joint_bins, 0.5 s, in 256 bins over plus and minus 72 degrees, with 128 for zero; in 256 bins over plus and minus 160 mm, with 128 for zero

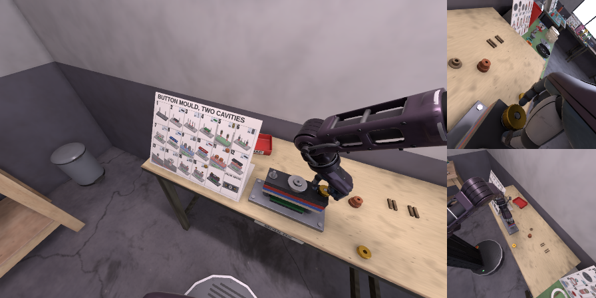R joints 123 11 -140 104 -74 81 -18, 458 -127 151, 0 0 -100, 1 -100 0, 27, tips 13 12 105, 13 66 105, 6 37 59, -9 34 52, -18 33 47. Torso joints 682. Base. Camera 124 33 564, 63 30 -72, 43 -90 0

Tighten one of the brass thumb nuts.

135 137 125 154 89 112 103 88 128 128 128 128 128 128 128 128 129 128 128 129 127 128 129 128 128 128 128
